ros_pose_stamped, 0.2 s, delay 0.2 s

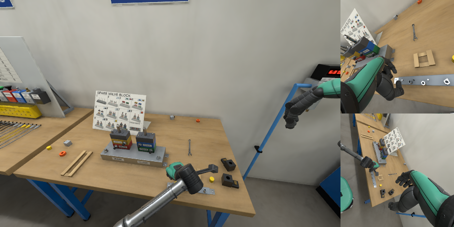R 269 -331 445, -1 0 -100, 87 50 -1, 62, tips 15 8 124, 21 85 125, 4 85 125, -13 85 122, -28 88 109. L 415 -89 57, 0 0 -100, -98 -20 0, 13, tips 18 -27 106, 17 -67 108, 6 -44 74, -10 -40 66, -21 -39 59. Base. Camera 114 -11 601, 85 -10 -52, -11 -99 1
right_pose: {position: {x: 0.2687, y: -0.3313, z: 0.4446}, orientation: {x: -0.500, y: -0.866, z: 0.002, w: 0.004}}
right_gripper: {position: 0.0617}
right_thumb: {thumb_x: 0.0148, thumb_y: 0.0083, thumb_z: 0.1245}
right_index: {index_x: 0.0214, index_y: 0.0850, index_z: 0.1254}
right_middle: {middle_x: 0.0040, middle_y: 0.0851, middle_z: 0.1252}
right_ring: {ring_x: -0.0125, ring_y: 0.0855, ring_z: 0.1217}
right_little: {little_x: -0.0279, little_y: 0.0877, little_z: 0.1094}
left_pose: {position: {x: 0.4150, y: -0.0888, z: 0.0571}, orientation: {x: -0.775, y: 0.632, z: 0.002, w: 0.000}}
left_gripper: {position: 0.0128}
left_thumb: {thumb_x: 0.0175, thumb_y: -0.0274, thumb_z: 0.1064}
left_index: {index_x: 0.0173, index_y: -0.0666, index_z: 0.1076}
left_middle: {middle_x: 0.0064, middle_y: -0.0439, middle_z: 0.0740}
left_ring: {ring_x: -0.0098, ring_y: -0.0401, ring_z: 0.0658}
left_little: {little_x: -0.0213, little_y: -0.0386, little_z: 0.0592}
base: {forward: 0.0000, left: 0.0000, turn_left: 0.000}

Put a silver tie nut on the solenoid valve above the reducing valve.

right_pose: {position: {x: 0.2689, y: -0.3309, z: 0.4447}, orientation: {x: -0.500, y: -0.866, z: 0.001, w: 0.004}}
right_gripper: {position: 0.0621}
right_thumb: {thumb_x: 0.0147, thumb_y: 0.0084, thumb_z: 0.1245}
right_index: {index_x: 0.0214, index_y: 0.0853, index_z: 0.1254}
right_middle: {middle_x: 0.0040, middle_y: 0.0853, middle_z: 0.1252}
right_ring: {ring_x: -0.0125, ring_y: 0.0856, ring_z: 0.1217}
left_pose: {position: {x: 0.4031, y: -0.1055, z: 0.0460}, orientation: {x: -0.786, y: 0.619, z: 0.002, w: 0.000}}
left_gripper: {position: 0.0130}
left_thumb: {thumb_x: 0.0182, thumb_y: -0.0277, thumb_z: 0.1072}
left_index: {index_x: 0.0172, index_y: -0.0671, index_z: 0.1078}
left_middle: {middle_x: 0.0064, middle_y: -0.0440, middle_z: 0.0738}
left_ring: {ring_x: -0.0099, ring_y: -0.0402, ring_z: 0.0660}
left_little: {little_x: -0.0211, little_y: -0.0386, little_z: 0.0593}
base: {forward: 0.0000, left: -0.0001, turn_left: 0.000}
